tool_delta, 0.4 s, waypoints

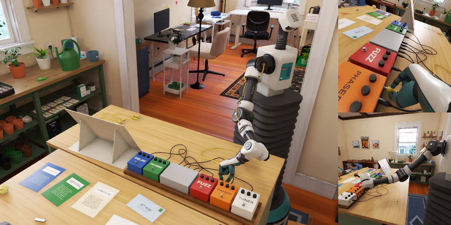R 279 1000 1112, -13 93 -33, -84 7 54, 0, tips 15 35 124, 17 56 125, 7 45 62, -10 43 56, -22 42 51. Base. Camera 1051, 0 48 88, 100 0 0

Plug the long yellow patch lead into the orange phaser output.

R496500502500500500506t499496500i500504500r500499500l501500500 B500500500
